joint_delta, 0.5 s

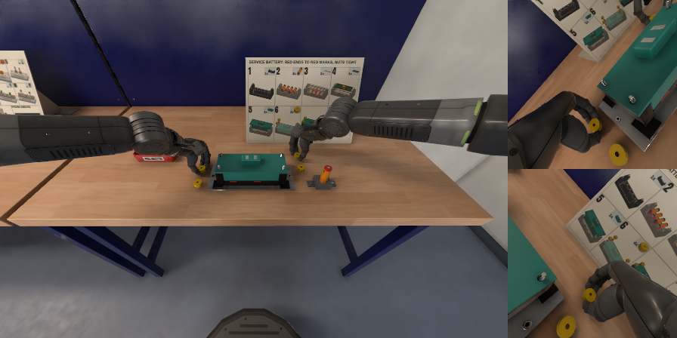R joints 123 35 -124 89 87 -39 40, 632 -156 17, 0 1 -100, 94 33 0, 20, tips 14 26 124, 24 61 126, 6 61 126, -10 43 55, -22 42 51. L joints 127 45 -124 107 75 -44 52, 563 176 16, 0 0 -100, -95 32 0, 19, tips 14 -28 124, 24 -63 125, 5 -61 125, -10 -43 56, -22 -42 50. Torso joints 180. Base. Head 0 36. Camera 165 0 413, 70 0 -71, 0 -100 0

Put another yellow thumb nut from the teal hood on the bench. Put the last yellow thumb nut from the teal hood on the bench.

R507505513500511482488521t501491500i500514500m500514500r500498506l501498505 L513504508504519487488515t501506500i500492500m500490500r500502506l501502505
